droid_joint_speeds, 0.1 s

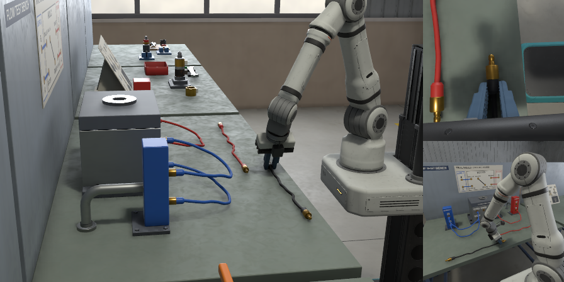R joints -28 16 133 -32 47 139, 393 78 15, 2 -42 -91, -100 -5 0, 15. Torso joints 426. Camera 784 1684 630, -12 -94 -31, -99 12 1

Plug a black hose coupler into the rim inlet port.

[0.03, -0.26, -0.12, 0.16, 0.30, -0.27, 1.00, 0.001]
